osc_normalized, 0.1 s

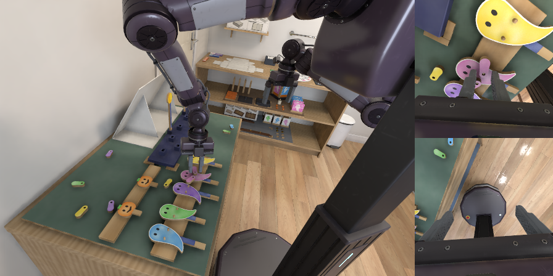R 375 -36 1039, 0 0 -100, 0 -100 0, 110. L 235 353 847, -16 3 -99, -15 -99 0, 25. Base. Camera -296 553 1383, 75 -33 -57, -33 -94 11

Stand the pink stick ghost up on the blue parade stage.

[0.000, 0.000, 0.000, 0.000, 0.000, 0.000, -1.00, 0.001, 0.007, 0.014, 0.000, -0.001, 0.043, -0.06, 0.000, 0.000, 0.000]
